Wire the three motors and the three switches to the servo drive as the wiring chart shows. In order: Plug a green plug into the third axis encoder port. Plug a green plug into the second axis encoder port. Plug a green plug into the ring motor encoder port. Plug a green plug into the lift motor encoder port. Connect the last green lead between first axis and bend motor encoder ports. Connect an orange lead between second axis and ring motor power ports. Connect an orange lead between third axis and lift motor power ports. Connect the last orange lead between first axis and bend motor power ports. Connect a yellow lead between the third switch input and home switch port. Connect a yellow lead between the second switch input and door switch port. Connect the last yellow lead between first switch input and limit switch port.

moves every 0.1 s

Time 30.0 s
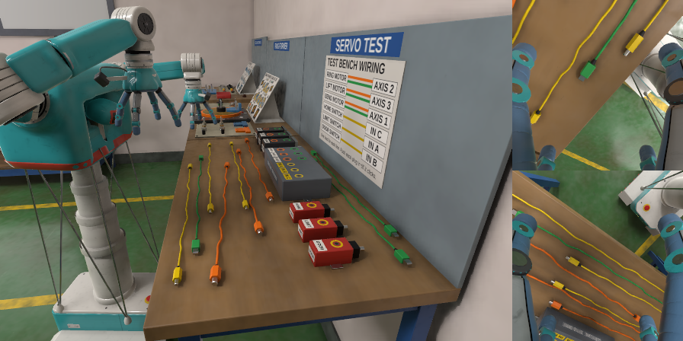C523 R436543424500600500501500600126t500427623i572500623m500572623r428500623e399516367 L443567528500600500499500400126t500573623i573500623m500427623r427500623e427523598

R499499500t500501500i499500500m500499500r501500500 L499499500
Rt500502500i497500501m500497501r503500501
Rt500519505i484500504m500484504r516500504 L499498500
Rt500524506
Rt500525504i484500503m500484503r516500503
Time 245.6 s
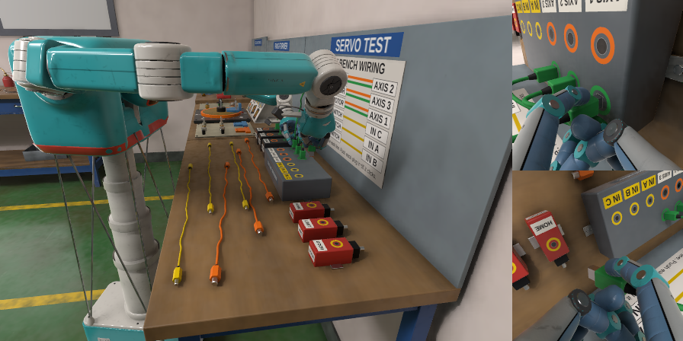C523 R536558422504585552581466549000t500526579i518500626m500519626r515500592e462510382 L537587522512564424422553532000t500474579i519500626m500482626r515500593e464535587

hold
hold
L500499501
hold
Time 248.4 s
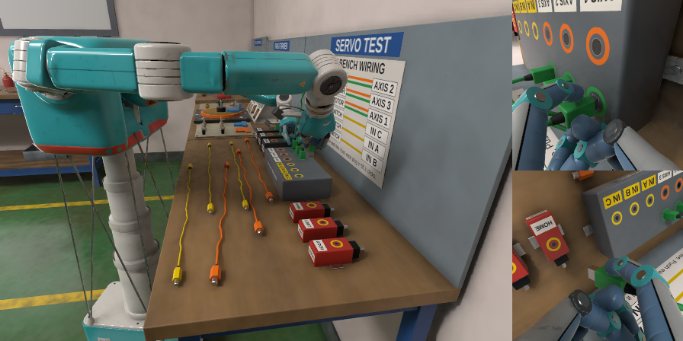C523 R536558421504585552581466549000t500526579i518500626m500519626r515500593e462510382 L537589522512564424422553532000t500474578i526500624m500474624r515500593e464536587

L499499499
hold
hold
hold
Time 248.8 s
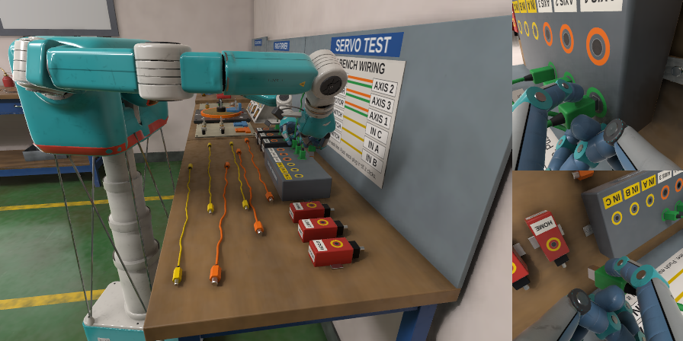C523 R536558422504585552581466549000t500526579i518500626m500519626r515500592e462510382 L537589522512564424422553532000t500474579i526500624m500474624r515500592e464536587

L500496500
L500493500
L499490500
L499488499
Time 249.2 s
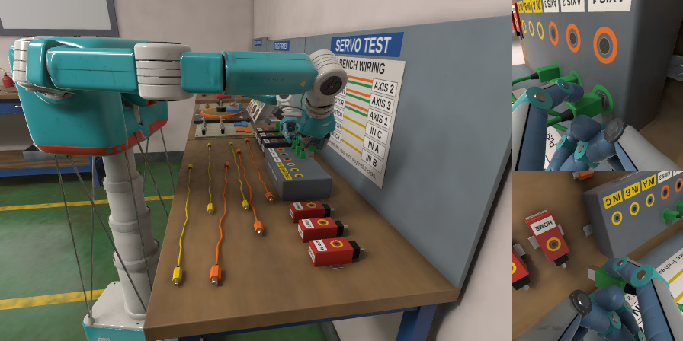C523 R536558422504585552581466549000t500526579i518500626m500519626r515500593e462510382 L537586522512564424422553532000t500474579i526500624m500474623r515500592e464535588

L499486497
L499487497m500499500
L499490498
L499494499
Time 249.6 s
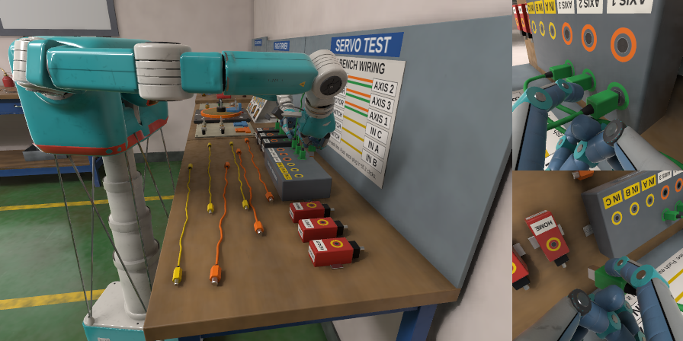C523 R536558422504585552581466549000t500526579i518500626m500519626r515500592e462510382 L537582521512564424422553532000t500474579i526500624m500474623r515500593e464533589

L499497499
hold
hold
hold
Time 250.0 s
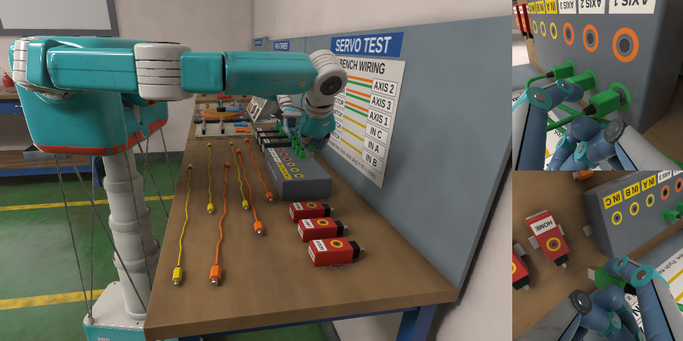C523 R536558422504585552581466549000t500526579i518500626m500519626r515500593e462510382 L537582521512564424422553532000t500474579i526500624m500474623r515500592e464532589

Li494500501m500506501
hold
Li493500501m500506501
Li491500498m500508499
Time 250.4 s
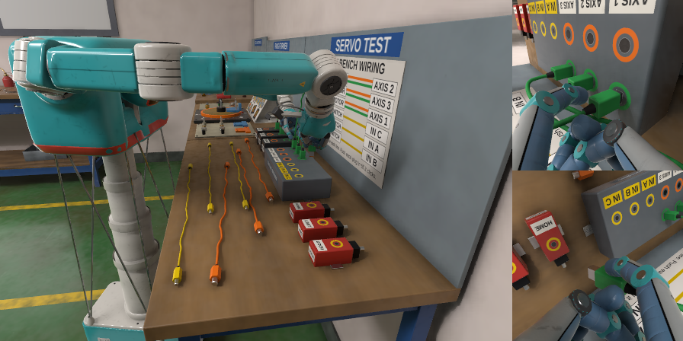C523 R536558422504585552581466549000t500526579i518500626m500519626r515500593e462510382 L537582521512564424422553532000t500474578i520500625m500479625r515500593e464532589

Li490500498m500509499
Li490500497m500510498
Li490500497m500510497
Li489500496m500511496
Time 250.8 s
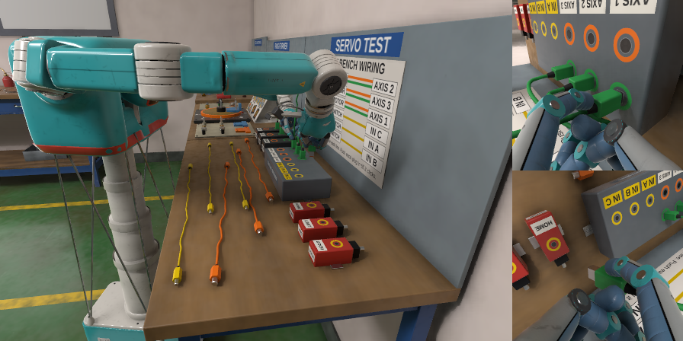C523 R536558421504585552581466549000t500526579i518500626m500519626r515500592e462510382 L537581521512564424422553532000t500474579i514500624m500483625r515500592e464532589

Lm500512495
Lm500512496
Li493500497m500511496
Lm500511496
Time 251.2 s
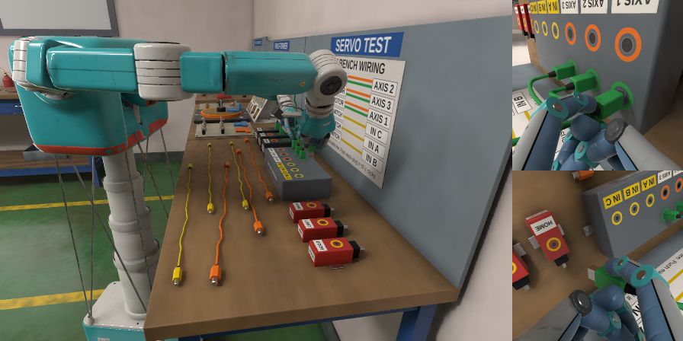C523 R536558421504585552581466549000t500526579i518500626m500519626r515500593e462510382 L537581521513564424422554532000t500475579i511500623m500485624r515500592e464532589

Lm500512495
hold
hold
hold
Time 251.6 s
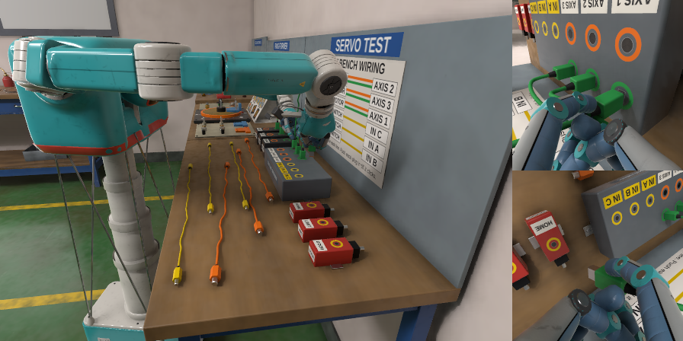C523 R536558421504585552581466549000t500526579i518500626m500519626r515500592e462510382 L537581521513564424422554532000t500474579i511500623m500486624r515500593e464532589

hold
hold
hold
hold
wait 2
